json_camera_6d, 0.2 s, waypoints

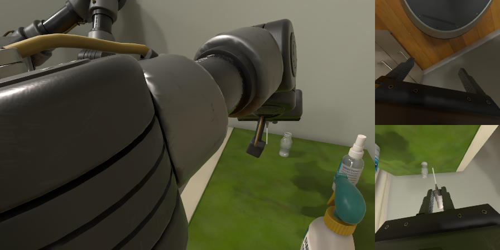R 178 -15 531, 31 20 93, -95 -1 31, 20. L -243 84 782, -1 90 43, -41 -40 82, 110. Camera 964, 1 -90 -44
{"right": {"position": [0.178, -0.015, 0.531], "rotation": [-0.069, 0.979, -0.190, -0.949, -0.006, 0.314], "gripper": 0.020}, "left": {"position": [-0.243, 0.084, 0.782], "rotation": [-0.913, 0.169, -0.371, -0.408, -0.401, 0.821], "gripper": 0.110}}

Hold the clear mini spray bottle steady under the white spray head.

{"right": {"position": [0.187, -0.020, 0.531], "rotation": [-0.114, 0.992, -0.055, -0.929, -0.087, 0.359], "gripper": 0.016}, "left": {"position": [-0.242, 0.084, 0.782], "rotation": [-0.913, 0.170, -0.371, -0.408, -0.401, 0.820], "gripper": 0.110}}
